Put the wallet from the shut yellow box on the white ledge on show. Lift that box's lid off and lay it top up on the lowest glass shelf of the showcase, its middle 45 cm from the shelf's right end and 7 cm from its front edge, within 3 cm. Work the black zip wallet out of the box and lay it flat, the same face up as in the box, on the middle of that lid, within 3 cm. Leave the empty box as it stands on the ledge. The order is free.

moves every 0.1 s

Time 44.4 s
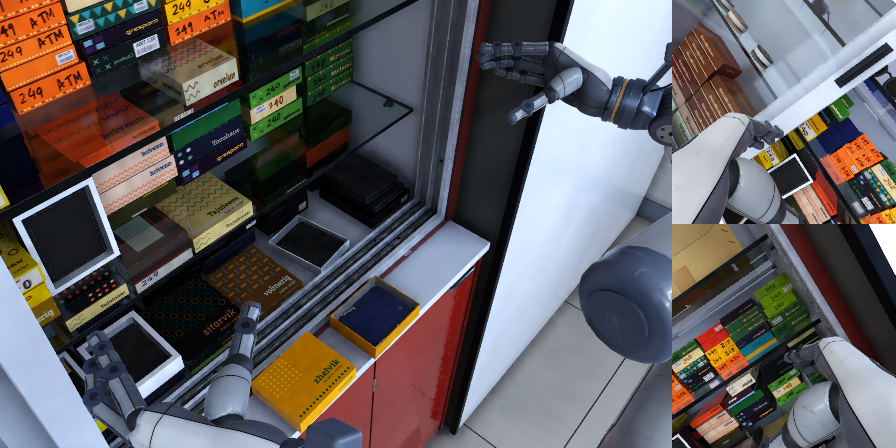C544 R554608432402517487482472594096t515488623i521606624m504606625r487607622l472604602e644663408 L468598323473501596596498527096t515512623i521394624m504394625r487393622l472396602e501652243

hold
R497502498497498501500 L499502502498502500500
R493506496492495502500 L498506505496504500500
R487511492484490504500 L497512508493507501500
R481515488476486506500 L497516512490509501500
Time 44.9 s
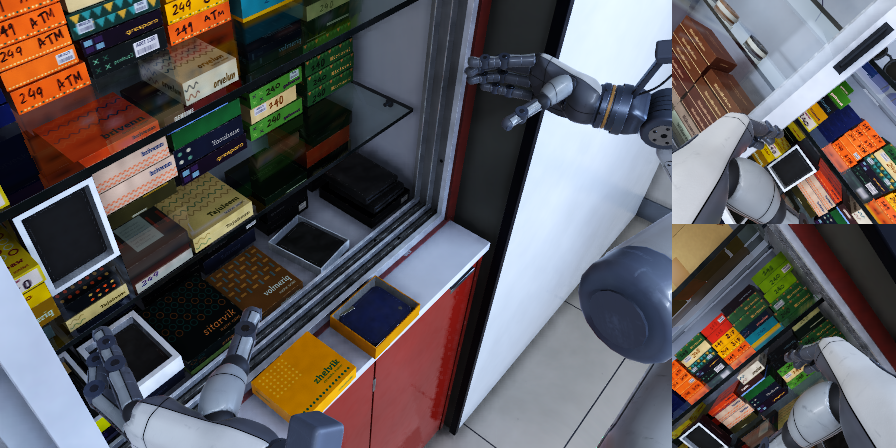C544 R551610430403511477475484596096t515488623i521606624m504606625r487607622l472604602e643664408 L468600325479507598598500521096t515512623i521394624m504394625r487393622l472396602e502653243

R478516485470483507500 L496521516488511501500
R479515484466482508500 L497524518487512502500
R481514484464483508500 L499527519487512503500
R484512485463485508500 L500529520487512503500
R486510487462486507500 L502531521486512504500
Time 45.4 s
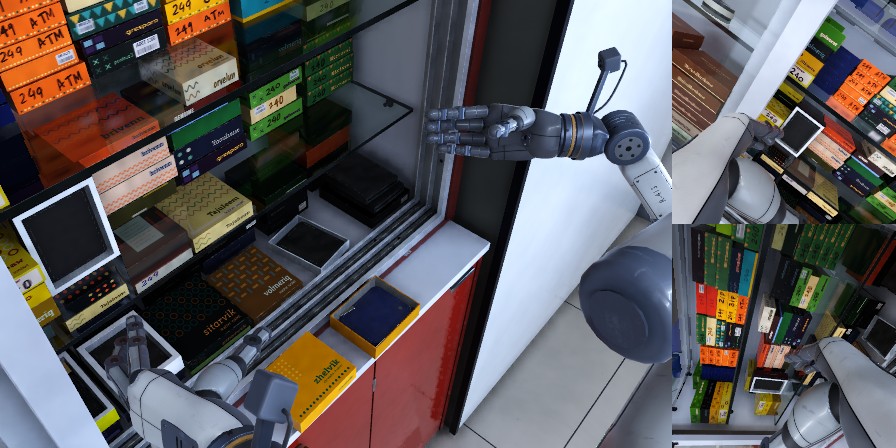C544 R540617419418469452443539572096t515488623i521606624m504606625r487607622l472604602e637672407 L467617336502532595600507496096t515512623i521394624m504394625r487393622l472396602e502653243

R487508490462487507500 L504533522487512505500
R489506492461488507500 L505535523487511505500
R490506494461489506500 L506535523488510505500
R491506497460489505500 L508535523488509505500
R492506499460490504500 L509535522489508506500
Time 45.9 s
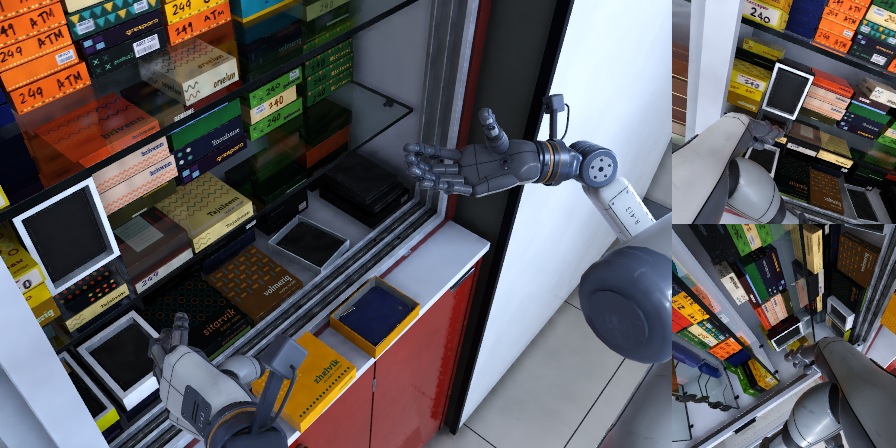C544 R535619417433431474426566515096t515488623i521606624m504606625r487607622l472604602e630681403 L471637348515555582596512474096t515512623i521394624m504394625r487393622l472396602e501646242

R492507501460491503500 L510536522489507506500
R492508503460492503500 L511536522489507506500
R492509505460493503500e494510490 L510534522490506506500e491443513
R492511505459493502500e495509491 L510535522490506506500e488449524
R491514506460494501500 L512535522490506506500
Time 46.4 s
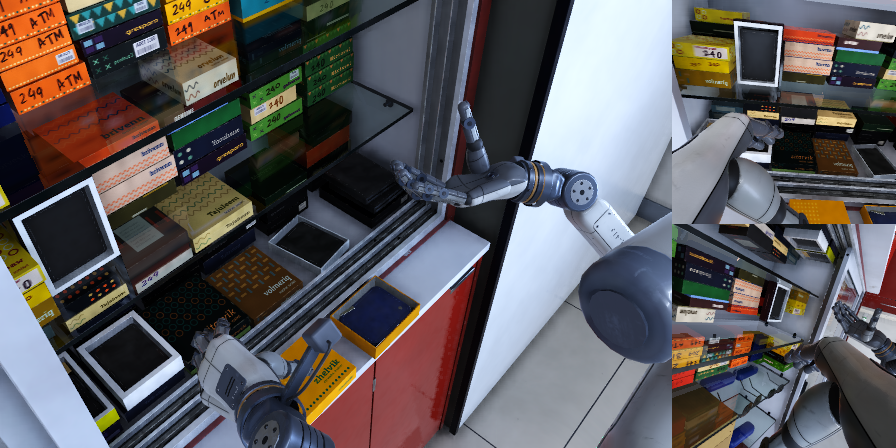C544 R530624420437426522426551457096t515488623i521606624m504606625r487607622l472604602e627686398 L477657360518572567590516459096t515512623i521394624m504394625r487393622l472396602e496621248

R491516507459494501500 L512535522490506506500
R491518507459494500500 L513536523490506505500
R491521506459495499500e498505494 L513536523490506505500
R491523505458496498500e491511488 L512535522490506506500
R492525504458497498500 L511535522490506506500
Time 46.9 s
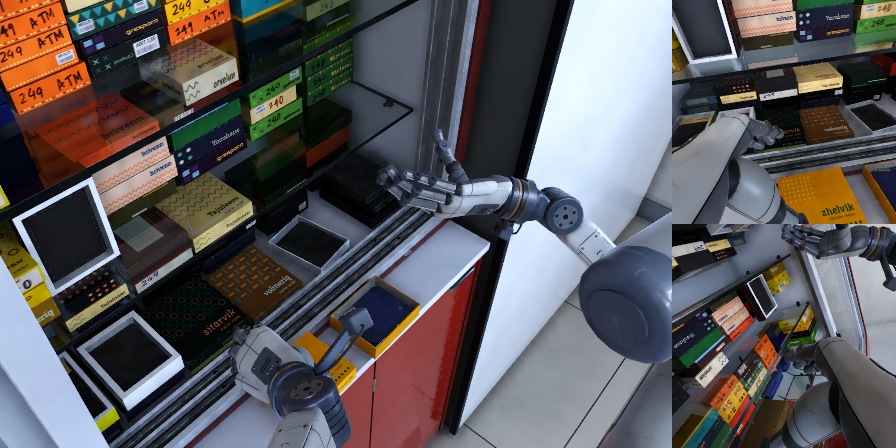C544 R525636425432461562431505428096t515488623i521606624m504606625r487607622l472604602e625689394 L483677371517585550582516445096t515512623i521394624m504394625r487393622l472396602e487612270

R492528502458498497500 L511535522490505506500
R492530501458498497500 L510534522490505506500
R493531499458499496500 L509528518491505504500
R494532497458500495500 L507521513493504503500
R495532494458501494500e478508481 L504512508496503502500
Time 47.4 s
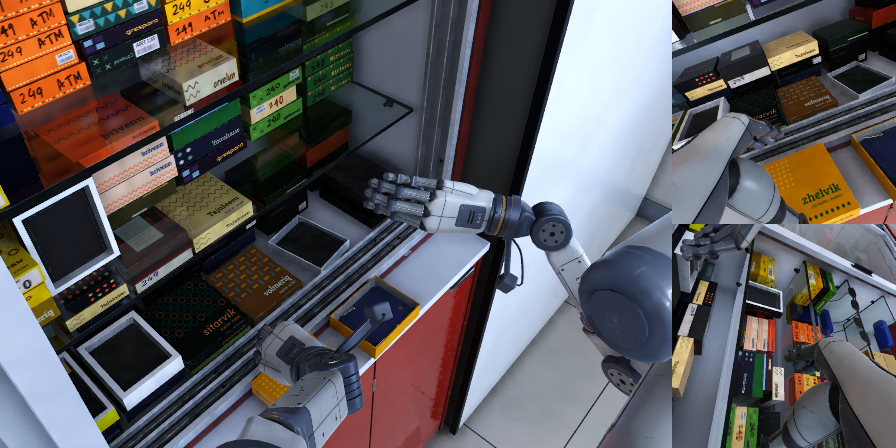C544 R521655425430521568431457442096t515488623i521606624m504606625r487607622l472604602e612698380 L488693380514593534576512436096t515512623i521394624m504394625r487393622l472396602e484613294

R497533493459502493500e493503494 L501505503
R498534491459504492500e498501499
R500535489459505491500e499500500
R502533486460507490500e497500501
R504531486461508489500e497499503
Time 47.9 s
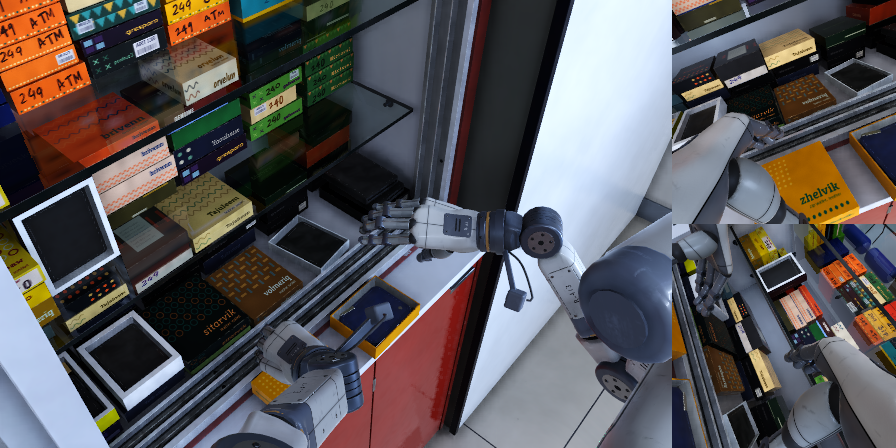C544 R522676418444574537418443490096t515488623i521606624m504606625r487607622l472604602e609699378 L488694381514593533575512435096t515512623i521394624m504394625r487393622l472396602e484613295

R506530485461509488500e490500500
R508529485462511487500e485501497
R510524486465512486500e482500496
R511520488469512486500e469500487
R510515491475510488500e461499479
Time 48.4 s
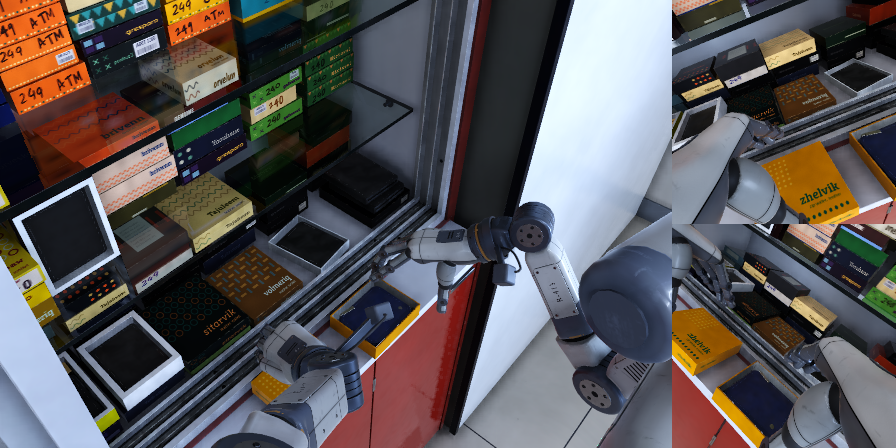C544 R527690408468594489411474537096t515488623i521606624m504606625r487607622l472604602e600699375 L488694381514593533575512435096t515512623i521394624m504394625r487393622l472396602e484613295

R507510493482508491500e465497481
R504505496490505494500e479496489
R502502498e491498496
hold
R500500500
hold
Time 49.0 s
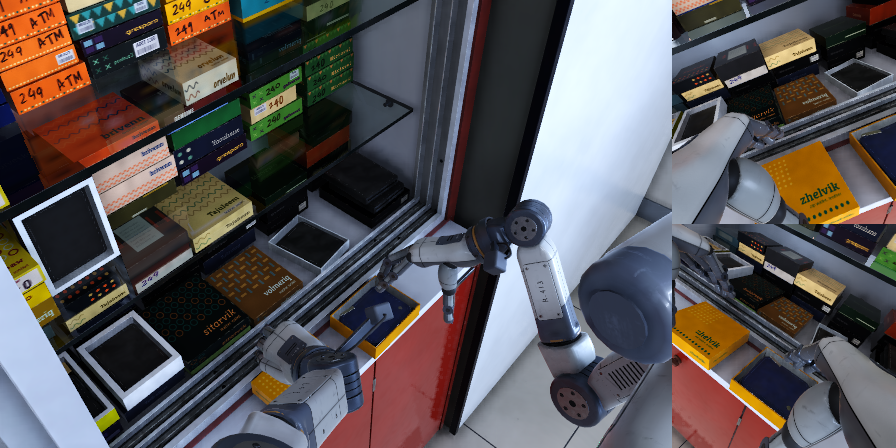C544 R529692406474594479412486545096t515488623i521606624m504606625r487607622l472604602e590698369 L488693381514593533575512435096t515512623i521394624m504394625r487393622l472396602e484613295

Lt500501499i500498499
Lt500508497i500491496m500495498r500498499
Lt499515492i500484491m500490494r500492495l499495497
Lt501520487i500479485m500482487r500485490l499489492
Lt501516487i500484488m500482486r500483488l498483485
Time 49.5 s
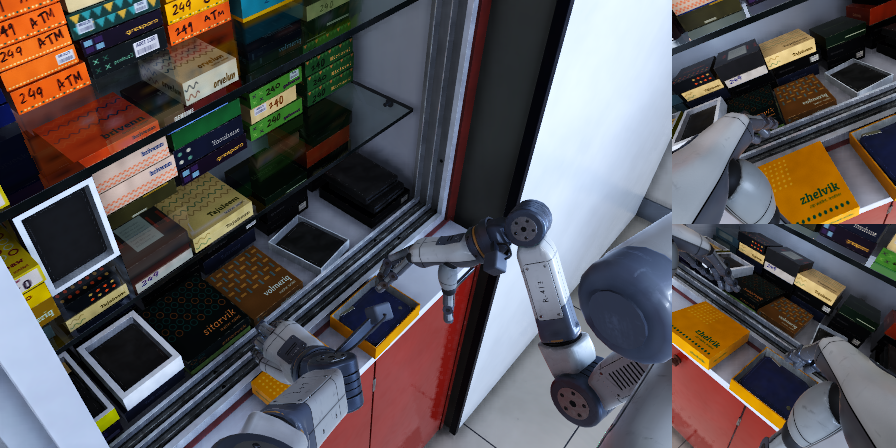C544 R529692406474594479412486545096t515488623i521606624m504606625r487607622l472604602e590698369 L488693381514593533575512435096t516530613i521377615m504379616r487382614l471388597e484613295

Lt500509491i500490490l499487488
R500500500499500500500 Lm500493495r500492494
Lt499501498i500498497r500494495l499496495
Lm500499499l499497496
R498499501501499501500 L498499495501500501500r500498498
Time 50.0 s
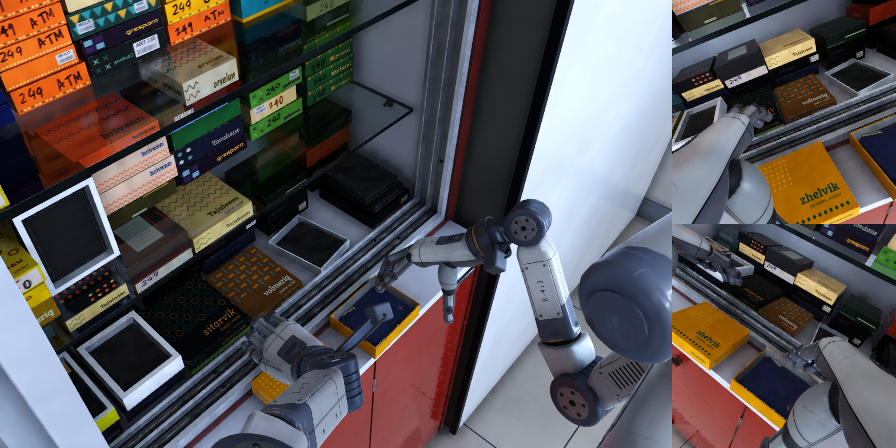C544 R529692406474594478412486545096t515488623i521606624m504606625r487607622l472604602e590698370 L488693381513593534575512435096t515536606i521370607m504370608r487369604l470377586e484613295

R496498502503498503500 L496497488502500502500
R492496503505497506500e509502503 L492494476503500504500
R489495503507495509500e514503506 L487492465505500506500e500505453
R486492503508494511500e516503506 L485491456507501508500e505511439
R485490503509494513500e512502503 L484489452508501508500
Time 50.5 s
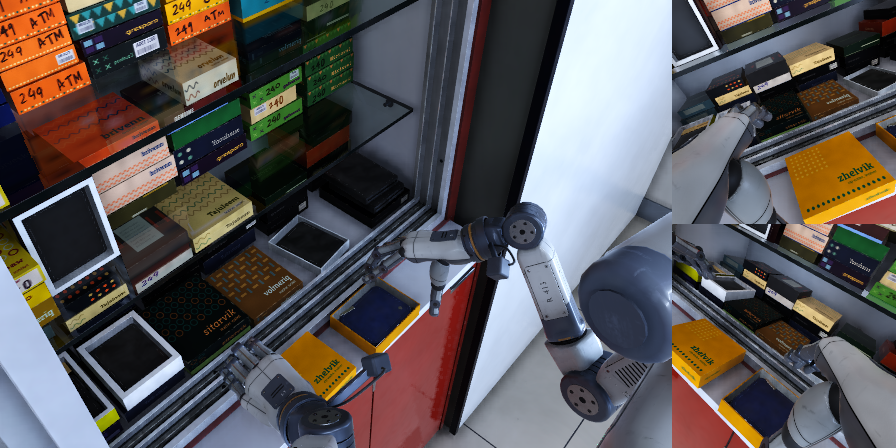C544 R523689408461591487412468535096t515488623i521606624m504606625r487607622l472604602e594699372 L482689363503591542573527437096t515536606i521370607m504370608r487369604l470377586e484617275

R488490502508494512500 L487491459506501507500
R492493501505496508500 L492495473504501505500
R495495501504498506500 L494497482503501503500
R495495500503498505500 L494497483502500502500
R495495500503498505500 L494496483502500503500
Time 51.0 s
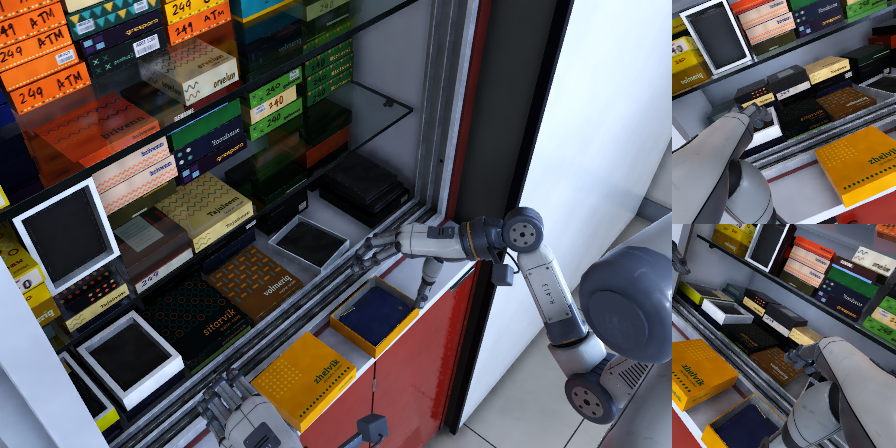C544 R518685409450586492416453525096t515488623i521606624m504606625r487607622l472604602e596699371 L477686350496587549570537439096t515536606i521370607m504370608r487369604l470377586e494628249

R495495501503498505500 L494496483503500503500e529549465
R495493500504498507500e504501501 L494496480504501503500e540560466
R494490500505497508500e508501504 L492495473504501504500e546547470
R493489500505496509500e509500505 L489493468504501506500t500499501i500501501m500501501r500501501l501500500e544526475
R492486500506496511500e510500506 L491495477503500505500t500492508i500512510m500512510r500512510l502510511
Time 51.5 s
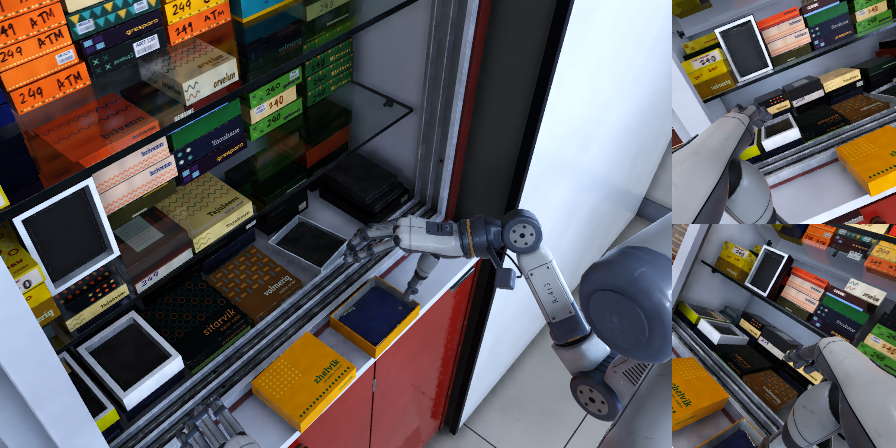C544 R515680409438578495422439516096t515488623i521606624m504606625r487607622l472604602e598699373 L472683337490583555566547441096t515535607i521371608m504371609r487370605l470377586e514651233

R492482499507496514500e513500507 L497499494501500502500t500488510
R493484499506497513500e511500506 L502502508499501499500i500512509m500512509r500512509l501505505
R496490499504498509500e507500503 L504503513498500498500t500492505i500505504m500505504l500501501
R498493500503499505500e504500502 L504503514497500498500t500499502i500501500m500500499
R499493500502499504500e503500502 L504503514497500498500t500501499i500503501m500501500e481493510
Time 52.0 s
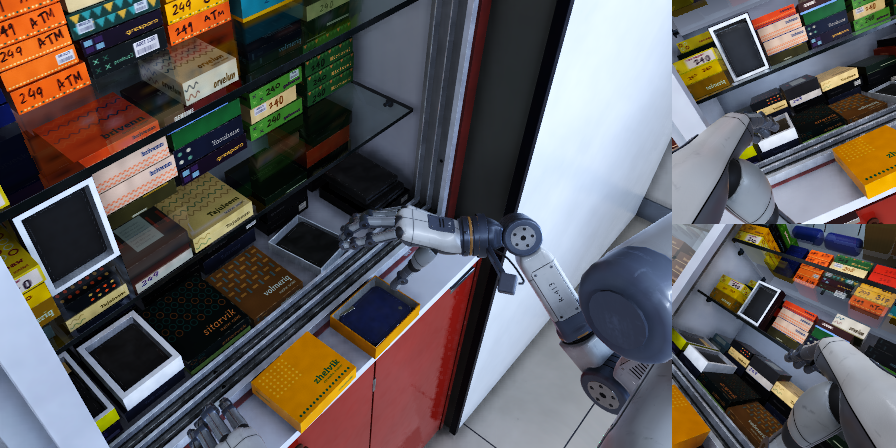C544 R512673409425567499434426507096t515488623i521606624m504606625r487607622l472604602e603699375 L474684341492584553566544440096t515523618i521384618m504383619r487384616l472387596e512651234

R498494500502499505500e503500502 L505503514498500498500t500503498i500501501m500501501e481490511
R498494499502499505500e504500502 L505503514498500498500t500499500e482490512
R498494500502499504500e504499502 L505502515498500498500t500497502i500499500m501500500e481490513
R499494500501500504500e503499502 L504502512498499498500t500492503i500504501m500503500e484492513
R499494500501500505500e503500502 L503503511498499498500t502499500i500501500m500501500e489501511
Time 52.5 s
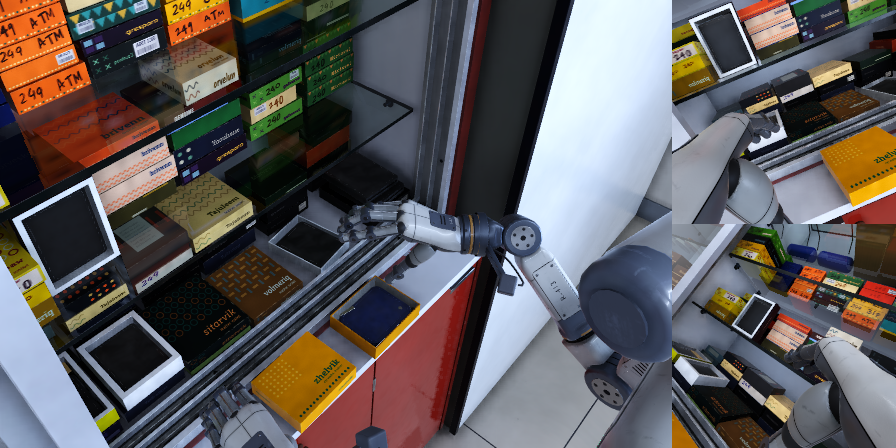C544 R511669409421561500439421505096t515488623i521606624m504606625r487607622l472604602e605699376 L476685348495586550568540439096t515521618i521386619m504385620r487384616l472387596e502646241

R499493500502500505500e503500502 L504503512498500498500t500501499i500499499e492511511
R499494500502500504500e502500502 L504502513499500498500t500502499i500498499m500499500
R500494500501500504500e502500502 L505503513498500498500t500501500m500499500
R500494500501499504500e503499502 L505503513498500497500
R499494500502499504500e502499502 L504502513498501498500t499500500
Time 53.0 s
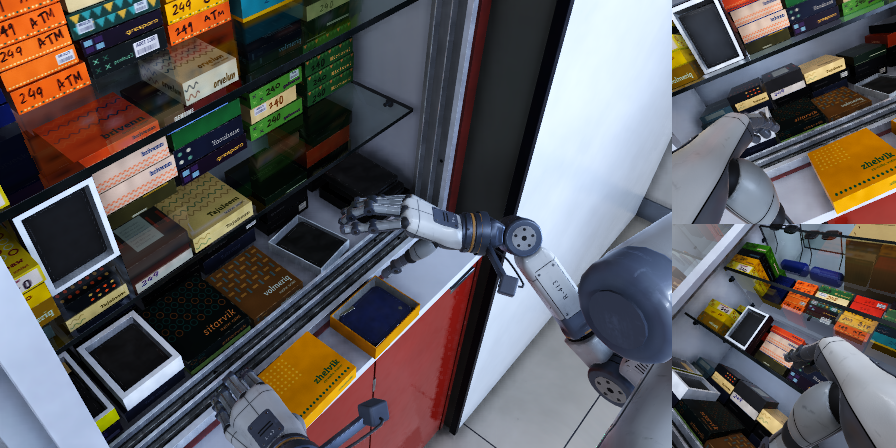C544 R510665409415553501447415501096t515488623i521606624m504606625r487607622l472604602e606699378 L478687355499588547571534438096t516521618i521386619m504385620r487384616l472387596e499656248

R499494501502500504500e502499502 L504503513498501498500t499500500
R500493501501500505500e503500502 L505503514498500498500
R501485502502501510500e508498506 L509506527496499496500
R501478503503501515500e507499505 L514509542494499493500
R503474506503502517500e502500501 L516509548493500492500
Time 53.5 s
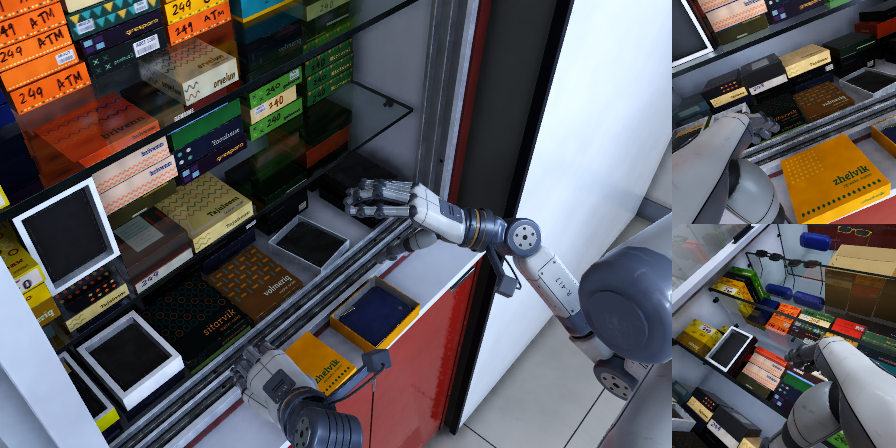C544 R510656411407537504463407498096t515488623i521606624m504606625r487607622l472604602e609698380 L483690370507591540573522436096t515521618i521386619m504385620r487384616l472387596e496671266

R504473508503504517500e501500500 L515508543493500493500
R506473510501506517500e499500498 L512506533495500495500
R508475514499507517500e497501496 L508505523497500497500
R510478519496509516500e496502496 L504503512
R510481522494511514500e495502496 L502501504500500499500
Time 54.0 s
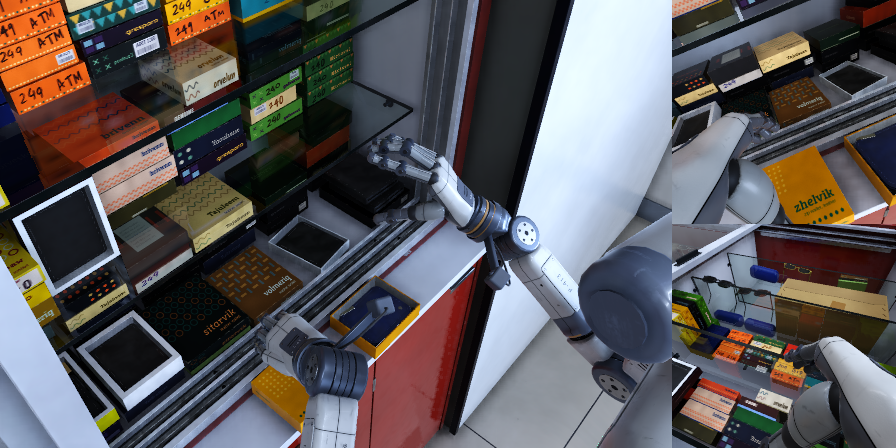C544 R513643418402510516490400502096t515488623i521606624m504606625r487607622l472604602e608699379 L488693383514593533575512434096t515521618i521386619m504385620r487384616l472387596e495677287

R510486524493511511500e497500498
R509492528491512508500e501498503
R505501529488511503500
R500507525486509499500
R494513516486504495500e535475547
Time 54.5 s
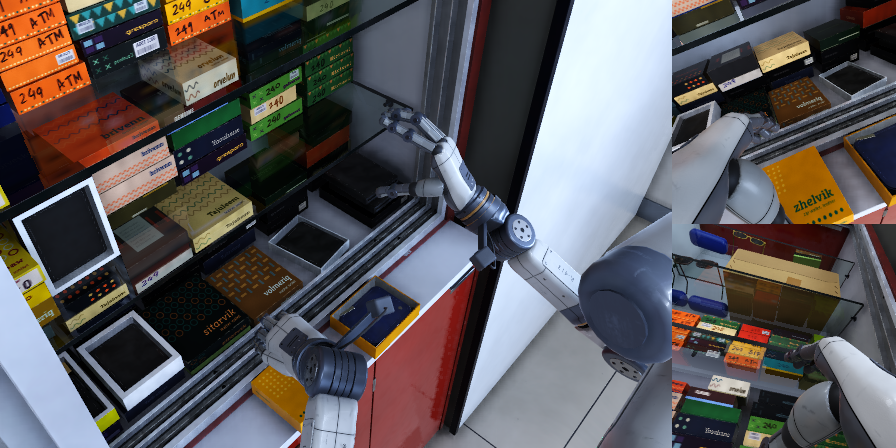C544 R517640433406505534503402522096t515488623i521606624m504606625r487607622l472604602e613696386 L488693383514593533575512435096t515521618i521386619m504385620r487384616l472387596e495677287

R488520507487499490500e531469547
R485525500488496487500e523467541
R485525494490494486500e516467534
R487524489492493485500e512467530
R489522487493492485500
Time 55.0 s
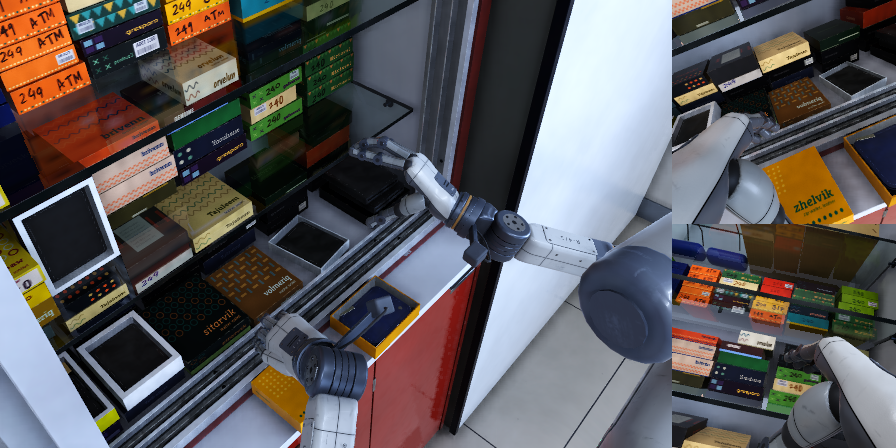C544 R509655430409535522476412541096t515488623i521606624m504606625r487607622l472604602e624679407 L488693383514593533575512435096t515521618i521386619m504385620r487384616l472387596e495677287

R490522484493491485500
R492522483494490485500
R495522481495490485500
R498521481495491485500
R501522480494491485500
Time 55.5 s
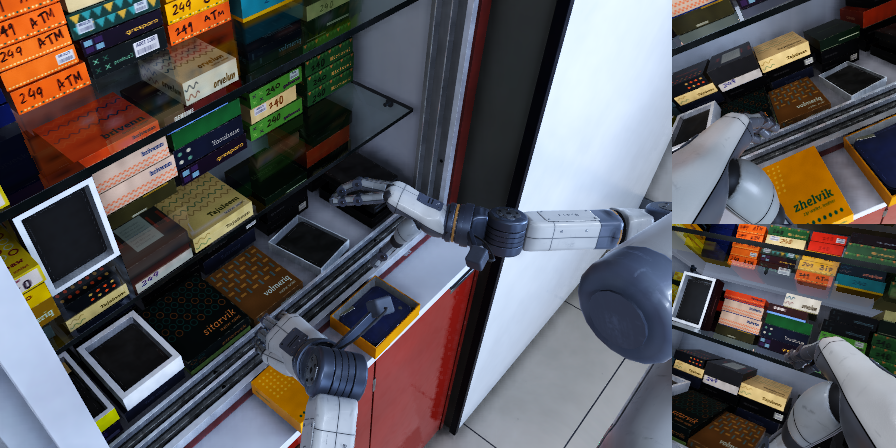C544 R506668420421561502445428542096t515488623i521606624m504606625r487607622l472604602e625664417 L488693383514593533575512435096t515521618i521386619m504385620r487384616l472387596e495677287

R503521481494491485500
R506521482494492484500
R509521484495494484500
R513521485495495483500
R516521486494496483500
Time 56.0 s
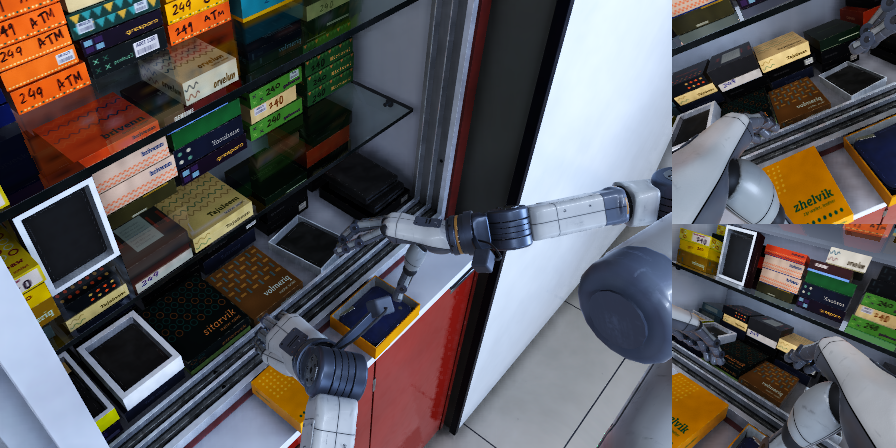C544 R512681410444581486422452540096t515488623i521606624m504606625r487607622l472604602e625652421 L488693383514593533575512435096t515521618i521386619m504385620r487384616l472387596e495677287

R519520489494498483500
R521520491495499482500
R522517494496501483500
R522514496496502485500
R518511499497502489500
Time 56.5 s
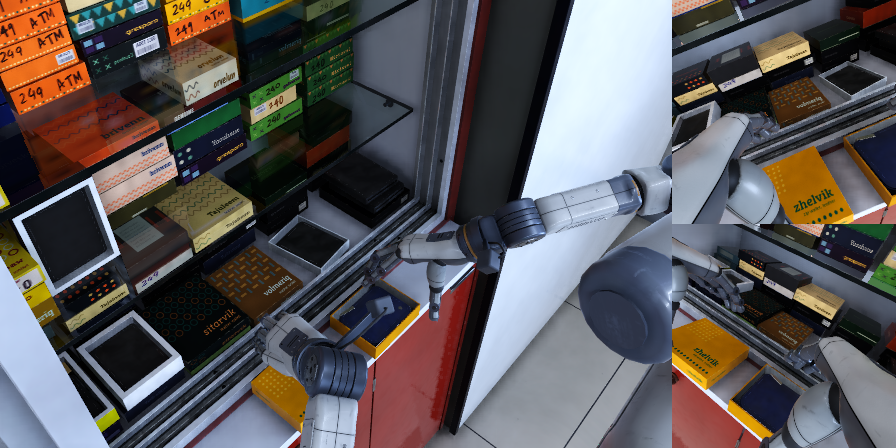C544 R525691407470593479412481544096t515488623i521606624m504606625r487607622l472604602e627645422 L488693383514593533575512435096t515521618i521386619m504385620r487384616l472387596e495677287

R513507500498502493500
R507503500499502496500
hold
hold
hold
L500508501
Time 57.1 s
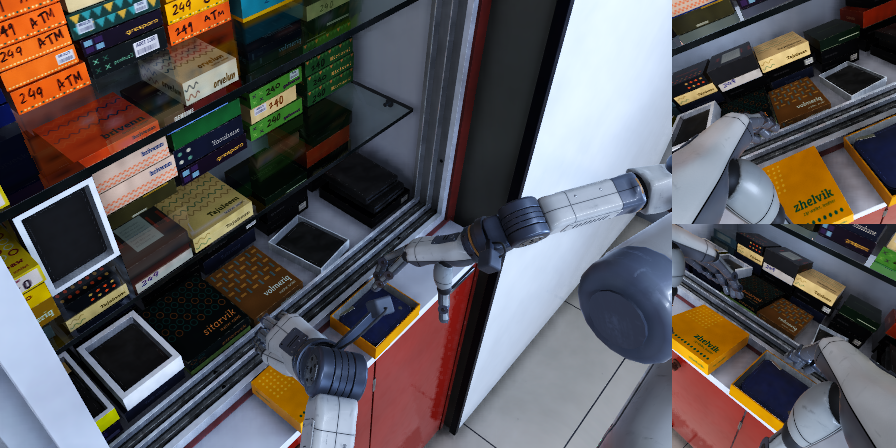C544 R528692407474594479412486546096t515488623i521606624m504606625r487607622l472604602e629645422 L488693383514593533575512435096t515521618i521386619m504385620r487384616l472387596e495677287

L500517502500499500500
L501524502
L502526502t500497502i500503502m500503502r500503502l500504503
L501522501t500497501i501500500m500501500
L502517499t500497502i500503502m500503502r500503502
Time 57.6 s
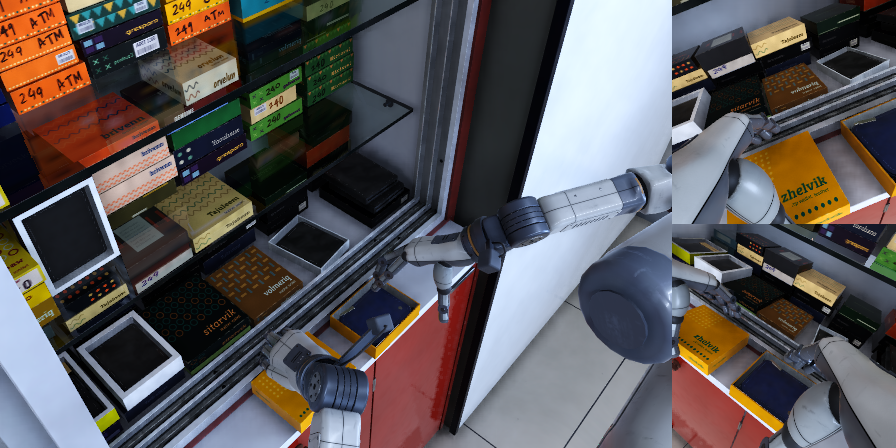C544 R527692407474594479412486546096t515488623i521606624m504606625r487607622l472604602e628645422 L489704384514593533575512435096t515520619i521387620m504386621r487386617l472389598e498681285

L504509496t500496501i500502501m500502501
L507502494t500491502i500505502m500504501
L508501493t500499500i500499500m500501500r500505502l500504503
L507503493t500497501i500501500m500501500r500500499l501500500
L503506496499500499500t500494502i500503501m500502500r500503502l500502502
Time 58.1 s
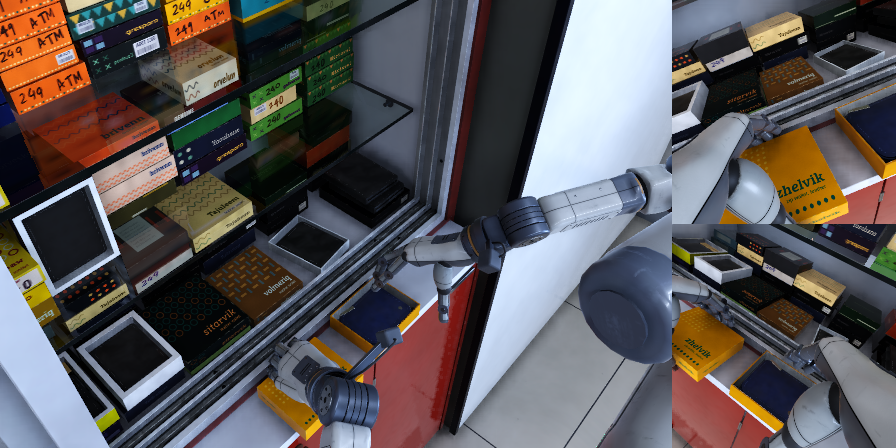C544 R527692407474594479412486546096t515488623i521606624m504606625r487607622l472604602e628645422 L492708381514593534575512435096t515514621i521389621m504389622r487389619l472392600e500682282

L501509499r500499500l500498498
L500506500499500499500t500496501m500501501r500501500l500503502
Lt500509498i500498500m500498501r500498499l500499499
Lt500511497
Li499498500l499499499
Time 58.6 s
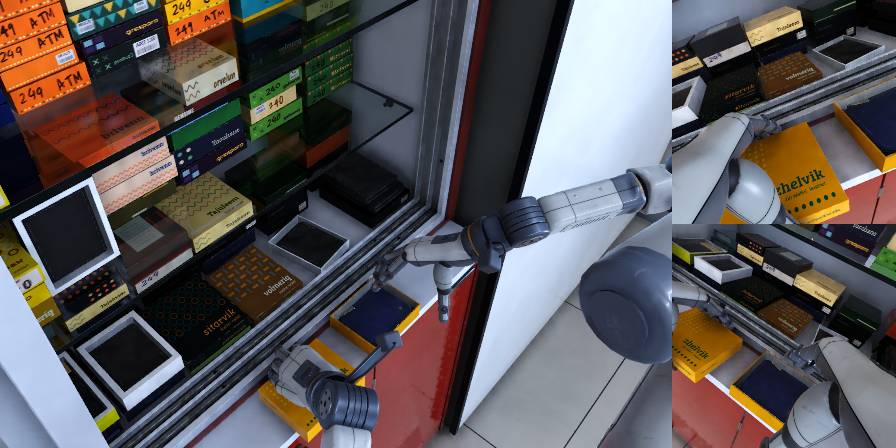C544 R527692407474594479412486546096t515488623i521606624m504606625r487607622l472604602e628645422 L492710381514593533575511435096t515517621i521388621m504388623r487388619l473390598e500682282

L501502500t500498502i500505503m500505503r500506503l499500500
Lt500493504i500508504m500506503
Lt500491504i500504502m500506502r500501500
Lt500496501m500506500
Lt500493502i500506502m500502500r500502500
Lt500485504i500511504m500504501r500501500l500501501
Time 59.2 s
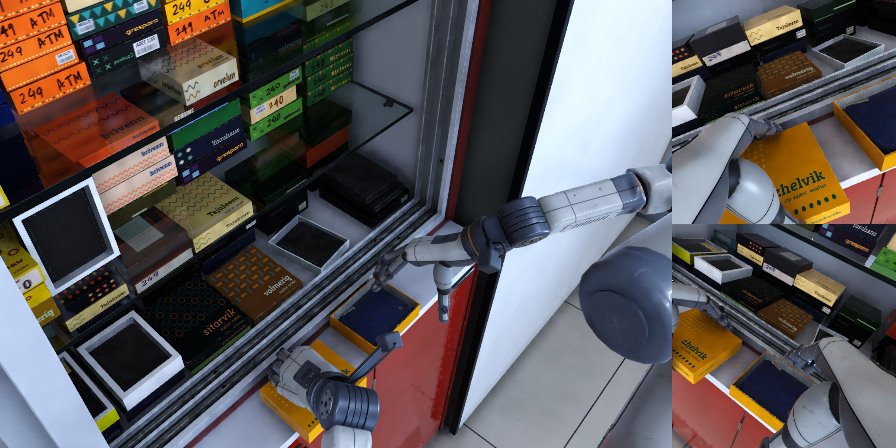C544 R527692407474594479412486546096t515488623i521606624m504606625r487607622l472604602e628645422 L492710381515593533575511435096t515515622i522391623m504393625r488391620l472390598e501683282

Lt500479505i499514504m500506501r500501500
Lt500478505i499515505m500508502r500501501
Lt500480504m500508501
Lr500502501l500505503
Lr500504501
Lt499481504l500501500
hold
Lr500501501l500501501
L500500500
